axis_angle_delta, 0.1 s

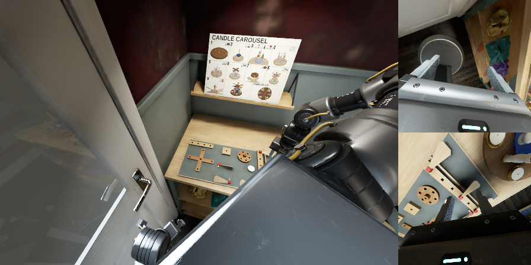R 183 -599 129, 0 0 -100, -99 -15 0, 52. L 253 -19 60, 13 -22 -97, 7 -97 23, 110. Base. Head -38 47. Camera 113 -50 748, 54 -42 -73, -62 -79 0

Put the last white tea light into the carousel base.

right position: 4.1 4.2 -1.2; rotation: 0.02 -0.02 -1.00 14.2
left position: 0.0 0.0 0.0
base: 0.0 0.0 0.0
